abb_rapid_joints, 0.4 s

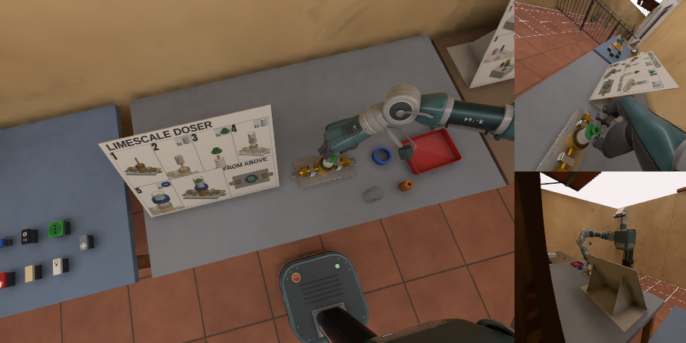R joints 99 39 -111 95 -53 47 129, 516 -17 134, -2 3 -100, 0 100 2, 9, tips 15 33 124, 24 61 126, 6 54 124, -10 43 56, -22 41 51. Torso joints 712. Base. Camera 329 243 832, 27 -6 -96, -25 -97 -1
MoveAbsJ [99.5,38.6,-111.0,95.0,-52.8,46.6,128.6], vmax, fine, tool0;
g_MoveTo 9.2;
Set_thumb [15.0,33.2,124.2];
Set_index [24.1,60.6,125.8];
Set_middle [6.5,54.2,124.0];
Set_ring [-10.1,42.7,55.6];
Set_little [-21.6,41.4,51.0];
Set_torso [712.3];
Set_base [0.0,0.0,0.0];

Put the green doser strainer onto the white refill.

MoveAbsJ [98.8,38.4,-111.2,94.8,-53.1,46.1,128.3], vmax, fine, tool0;
g_MoveTo 0.0;
Set_thumb [16.5,42.2,122.1];
Set_index [22.7,52.7,123.3];
Set_middle [6.0,53.1,123.4];
Set_ring [-10.3,42.7,55.7];
Set_little [-21.1,40.9,51.5];
Set_base [0.1,0.0,0.0];
